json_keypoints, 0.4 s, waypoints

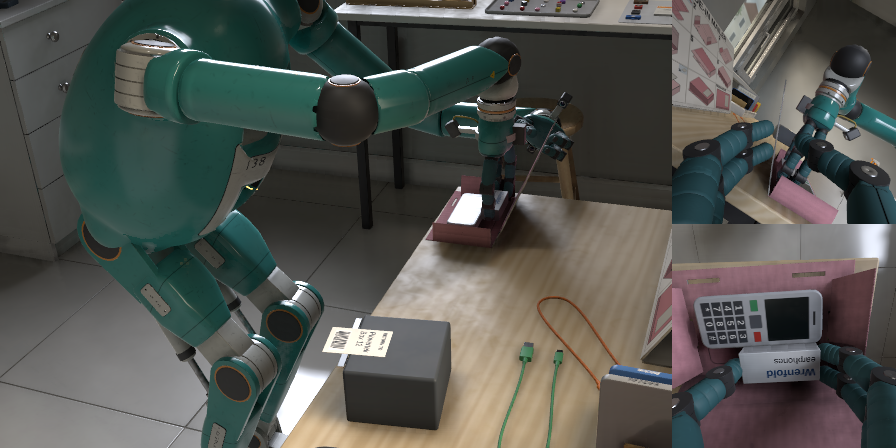R 551 14 31, 0 1 -100, -4 100 1, 65, tips 0 -44 146, 12 38 147, -12 38 147. L 591 157 82, 20 -93 31, -88 -3 48, 19, tips 0 19 145, 12 -17 147, -12 -17 147. Base. Camera 915 -1310 725, -39 79 -47, 91 41 -8
{"right": {"points": [551.5, 13.5, 150.9, 552.9, -28.3, 30.7, 549.7, 56.6, 31.2], "thumb": [0.0, -44.5, 145.5], "index": [11.5, 37.5, 146.6], "middle": [-11.5, 37.6, 146.6]}, "left": {"points": [567.6, 269.2, 45.2, 574.5, 156.9, 91.1, 608.2, 158.0, 72.5], "thumb": [0.0, 18.5, 145.4], "index": [11.5, -17.3, 146.8], "middle": [-11.5, -17.0, 146.5]}, "base": [0.0, 0.0, 0.000]}

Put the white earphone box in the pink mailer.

{"right": {"points": [551.2, 12.5, 144.1, 552.3, -22.0, 23.9, 549.7, 48.4, 24.3], "thumb": [0.0, -34.4, 144.8], "index": [11.5, 28.6, 145.6], "middle": [-11.5, 29.2, 145.7]}, "left": {"thumb": [0.0, 19.4, 145.4], "index": [11.5, -16.9, 146.7], "middle": [-11.5, -17.1, 146.5]}, "base": [-0.1, 0.0, 0.000]}
